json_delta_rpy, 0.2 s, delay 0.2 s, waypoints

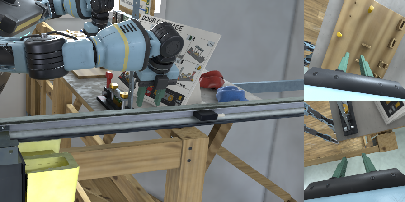R 594 -198 108, -18 33 -93, 88 48 0, 45. L 319 466 84, -14 22 -97, 80 60 3, 32. Base. Camera 674 -1553 555, -5 95 -31, 99 8 8

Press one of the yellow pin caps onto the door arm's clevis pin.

{"right": {"position": {"x": -0.5, "y": 0.1, "z": -0.1}}, "left": {"position": {"x": -5.7, "y": 12.7, "z": -2.3}, "rotation": {"roll": 1.9, "pitch": 1.2, "yaw": -1.7}}, "base": {"forward": 0.1, "left": -0.1, "turn_left": 0.0}}
